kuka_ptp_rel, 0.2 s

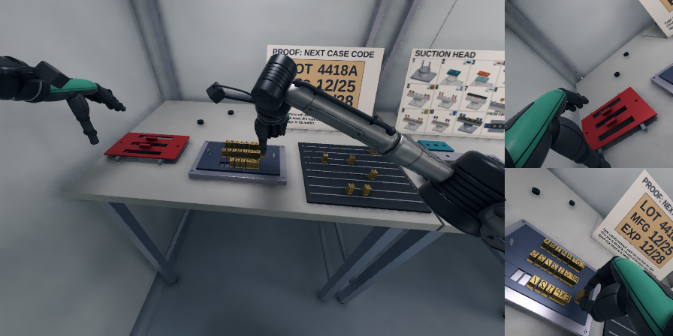R joints 87 27 -65 100 43 -99 69, 582 -57 86, 0 0 -100, 98 -18 0, 2, tips 15 36 124, 16 59 125, 7 45 63, -10 42 56, -22 42 51. L joints 86 73 -58 103 71 -59 22, 612 331 150, 24 -4 -97, -96 15 -24, 96, tips 15 12 123, 21 -106 124, 4 -106 125, -13 -107 122, -28 -104 102. Torso joints 181. Base. Camera 180 -4 373, 74 -4 -67, -5 -100 1

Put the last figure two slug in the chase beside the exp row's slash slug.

R: PTP_REL {A1 1.28, A2 -7.72, A3 -1.30, A4 -6.23, A5 -1.87, A6 -0.82, A7 1.54}
R: GRIP(0.0)
L: PTP_REL {A1 0.01, A2 0.02, A3 0.01, A4 0.07, A5 -0.02, A6 -0.03, A7 0.05}
